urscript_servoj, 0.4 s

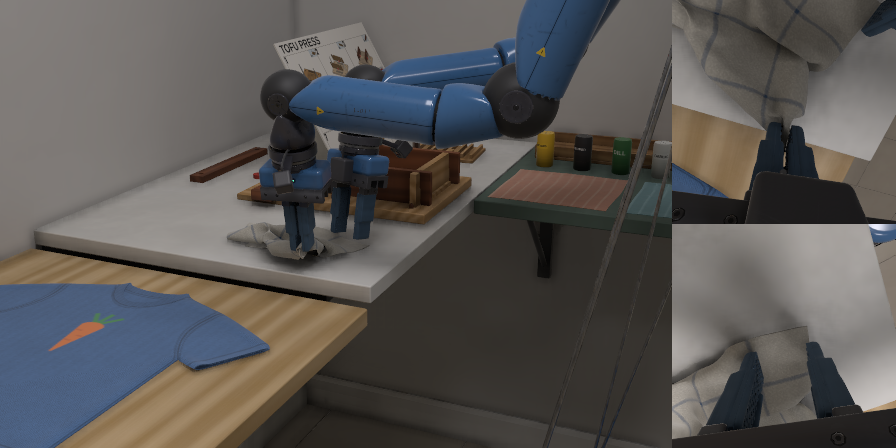R joints -37 27 58 6 -77 -35, 498 127 31, 5 16 -99, -95 32 0, 40. L joints 9 14 82 8 -96 -90, 515 256 49, 0 -13 -99, -99 -15 2, 8. Torso joints 789. Base. Camera -119 1388 506, 43 -85 -32, -89 -45 -1
servoj([-0.6460, 0.4659, 1.0175, 0.1007, -1.3441, -0.6155]) # right
rq_move(146) # right
servoj([0.1599, 0.2371, 1.4229, 0.1336, -1.6799, -1.5651]) # left
rq_move(234) # left
set_torso([0.789])
set_base([0.000, 0.000, 0.0000])

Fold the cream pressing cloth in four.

servoj([-0.6471, 0.4766, 0.9545, 0.1034, -1.2909, -0.6271]) # right
rq_move(154) # right
rq_move(237) # left
set_base([0.000, 0.000, -0.0002])
